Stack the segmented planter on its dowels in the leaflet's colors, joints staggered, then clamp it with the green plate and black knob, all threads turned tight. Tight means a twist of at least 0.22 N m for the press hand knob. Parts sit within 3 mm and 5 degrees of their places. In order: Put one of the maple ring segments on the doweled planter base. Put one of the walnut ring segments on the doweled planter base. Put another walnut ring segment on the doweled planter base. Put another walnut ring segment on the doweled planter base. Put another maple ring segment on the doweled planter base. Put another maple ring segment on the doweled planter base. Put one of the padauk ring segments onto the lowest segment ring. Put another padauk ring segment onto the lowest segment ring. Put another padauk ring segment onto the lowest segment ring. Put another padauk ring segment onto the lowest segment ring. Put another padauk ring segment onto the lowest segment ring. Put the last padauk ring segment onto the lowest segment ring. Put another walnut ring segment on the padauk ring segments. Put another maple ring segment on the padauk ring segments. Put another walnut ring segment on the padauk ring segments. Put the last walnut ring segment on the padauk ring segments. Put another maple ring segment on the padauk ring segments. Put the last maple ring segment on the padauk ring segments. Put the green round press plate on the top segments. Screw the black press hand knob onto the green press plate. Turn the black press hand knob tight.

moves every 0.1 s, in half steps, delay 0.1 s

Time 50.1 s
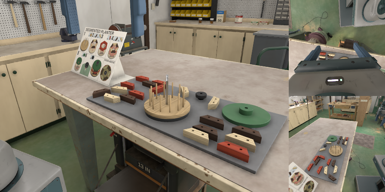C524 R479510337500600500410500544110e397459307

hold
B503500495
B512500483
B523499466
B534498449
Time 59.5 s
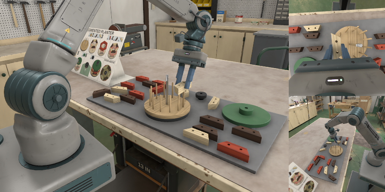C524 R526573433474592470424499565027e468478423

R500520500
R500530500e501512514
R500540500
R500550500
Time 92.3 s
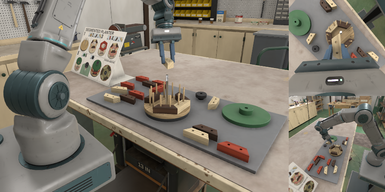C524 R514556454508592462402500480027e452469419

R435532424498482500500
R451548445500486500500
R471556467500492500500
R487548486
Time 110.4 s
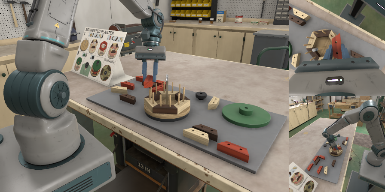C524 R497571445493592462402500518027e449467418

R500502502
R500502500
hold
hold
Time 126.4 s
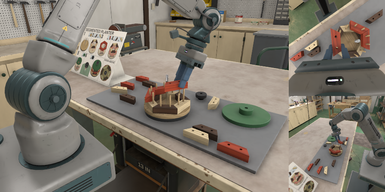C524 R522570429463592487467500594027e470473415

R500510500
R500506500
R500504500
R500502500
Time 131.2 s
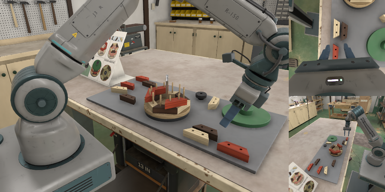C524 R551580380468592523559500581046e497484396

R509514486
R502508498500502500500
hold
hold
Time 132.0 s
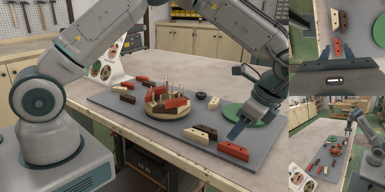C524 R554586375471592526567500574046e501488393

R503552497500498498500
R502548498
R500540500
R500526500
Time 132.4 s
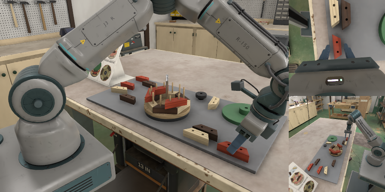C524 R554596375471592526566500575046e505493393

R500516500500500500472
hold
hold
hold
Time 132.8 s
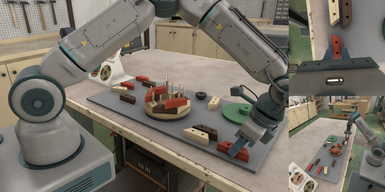C524 R554599375471592526566500575027e507495393

R500498500
R500490500
R500478500e493494506
R500458500
R498442502
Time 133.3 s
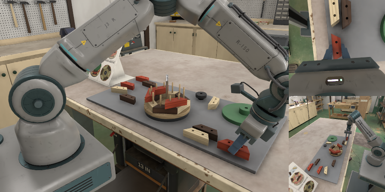C524 R554595375471592526566500575027e506494393

R490428510
R475422526
R452420551
R432428572
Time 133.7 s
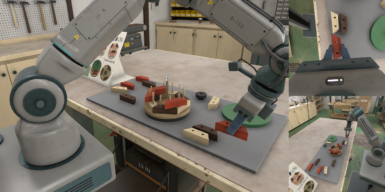C524 R551580379471592526566500575027e499486394

R415444590e407434532
R406462598498498502500
R405482600
R405494600500498502500
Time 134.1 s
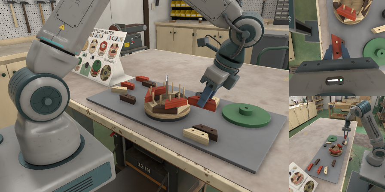C524 R534570398471592525566500575027e480472400

R405498600
R404498598500498500500
R411498593
R421500582e445482501
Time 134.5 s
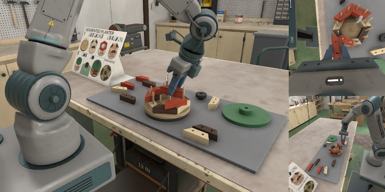C524 R514570419471592525565500576027e463463402

R443500559e462490502
R465500538
R485504515
R495508505
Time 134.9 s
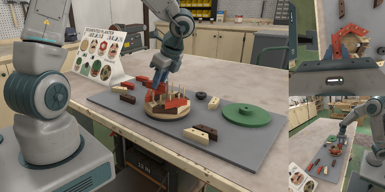C524 R503570431471592525565500576027e454461402

R500508500
R502506500
hold
R500502500
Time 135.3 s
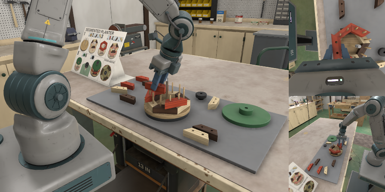C524 R503571431470592525565500576027e454461402

R500502500
hold
hold
hold
R500502498
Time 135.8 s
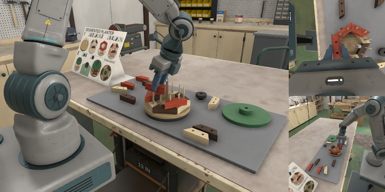C524 R503572431471592525565500576027e454461403

R498506498500498500500
R498510498
R500512500
R500516500
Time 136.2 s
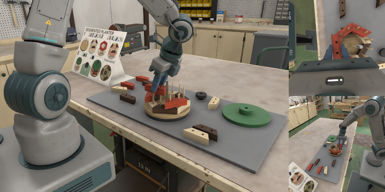C524 R503573431470592525564500577027e455462403

R500522500
R500532500
R500540500
R500544498
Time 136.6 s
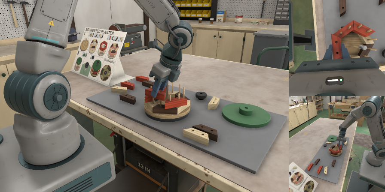C524 R503579431470592525564500577027e457463406

R500540500
R500526500
R500512500
hold
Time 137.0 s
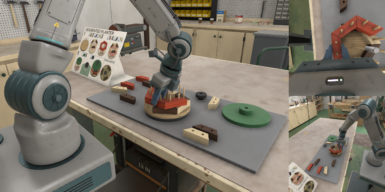C524 R503586431470592525564500577027e461467410

hold
R500500500500500500500
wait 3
R500500500500500500511
hold
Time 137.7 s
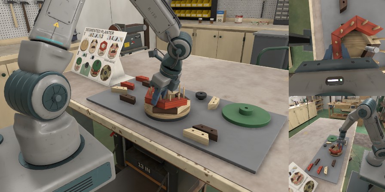C524 R503586431470592525564500577027e461467410

hold
hold
R500492500
R500470500
R500444498
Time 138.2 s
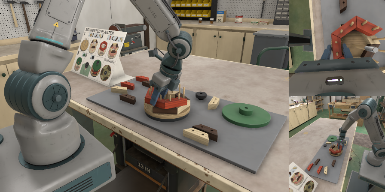C524 R503585431470592525564500577038e461467410

R500420498
R499418504498500500500
R494444518
R484476538
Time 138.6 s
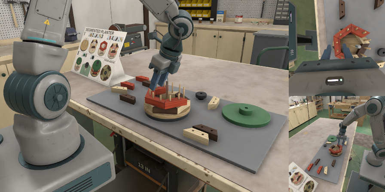C524 R503569431471592525564500577038e454461401

R469496566
R460500590500502500500
R453500606
R449500613500502500500
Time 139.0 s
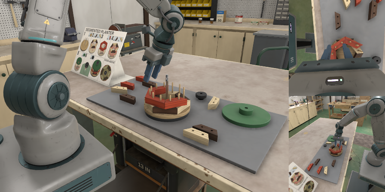C524 R496568447471592525565500576038e450460403

R449500615e475516544
R449502615e476520550
R447506616502502500500e478522552
R449516615502502500504
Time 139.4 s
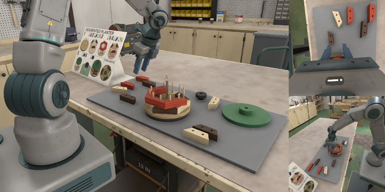C524 R486568471471592525565500576038e445464412

R449534613500502500500
R450552613500502500504
R453560604
R462556588502502500500
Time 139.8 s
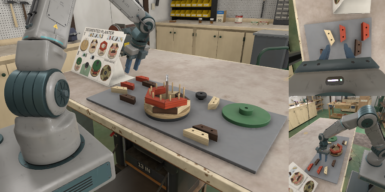C524 R476576495471592525566501575046e442471426

R474542561
R487528534
R497516513
hold
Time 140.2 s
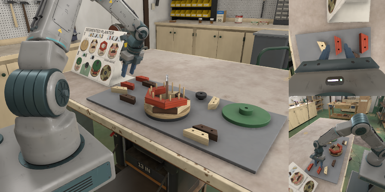C524 R470584507471592525567500574046e441480436

R502502500
hold
hold
R502514500
R504528499500500502500
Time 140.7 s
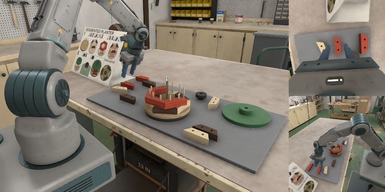C524 R471584507471592526567500574046e442480436

R504544499e506522519
R504548501
R502546500
R500538500
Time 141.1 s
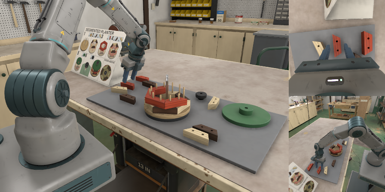C524 R471592507471592526567501574046e443484440

R502526498
R500512500502500500472
hold
hold
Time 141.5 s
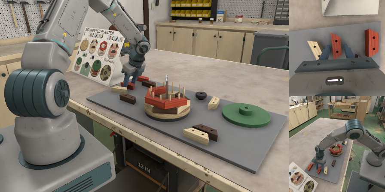C524 R472598507471592526567500574034e445487442

R500502500
R500498500
R500488500
R500470500
R502440498500496500500
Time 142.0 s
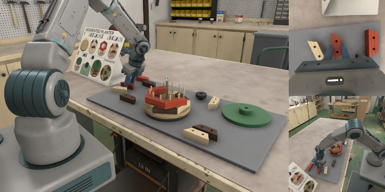C524 R471598507471592526567500574027e445487441

R507412492500492500500
R523394475500478500500
R541386454500460500500
R563386431498438502500e533472462
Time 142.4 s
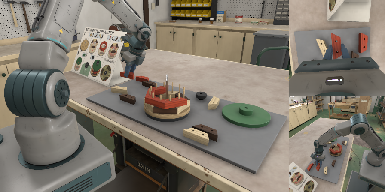C524 R473581505469592524561499579027e444479435

R578394414498422502500
R584420406498416502500
R588444404500414500500
R587472402500412500500
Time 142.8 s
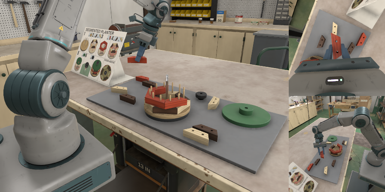C524 R488560488461592506514500599027e452474427

R585490402498412502500
R585500402498412502500
R586502404500412500500
R585502402500412500500e519498486
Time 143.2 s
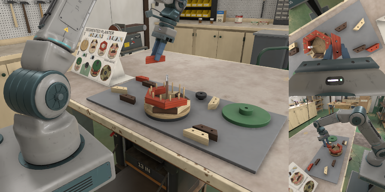C524 R505556468465592482454500589027e462476424

R584506404500412500500
R579520411500418500500
R571534419500426500500
R553550440500446498500
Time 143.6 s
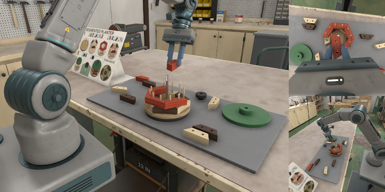C524 R522557448482592466411499546027e465474420

R533558462500466498500
R515550485500482500500
R505534495
R500520498
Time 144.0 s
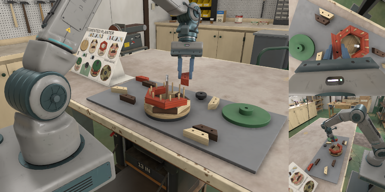C524 R530568439492592461402500519027e468475419

R500514500
R500510500
R500506500
R500504500
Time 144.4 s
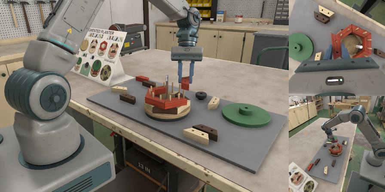C524 R530571439493592461402500518027e469476419

R500502500
R500502500
hold
hold
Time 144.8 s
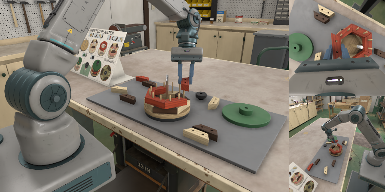C524 R530572439493592462402500518027e469476420

R499500504
R497500507
R497502507
R497504505
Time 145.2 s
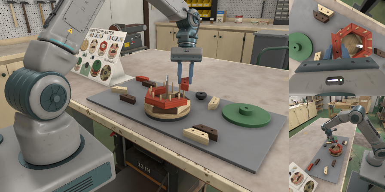C524 R530572440493592462402500518027e469476420

R498508502
R500510502
R500514500
R500520500
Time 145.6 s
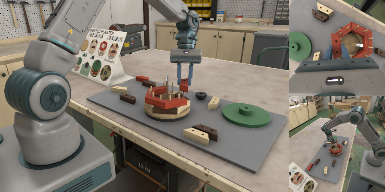C524 R530574440493592462402500518027e469477421

R500532498
R500542500
R500544500
R500538500
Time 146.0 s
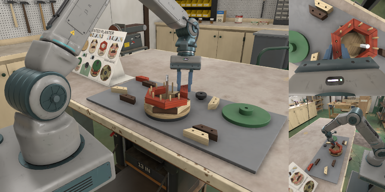C524 R529581440492592461402500519027e471479423

R500524500
R500512500
R500504500
hold
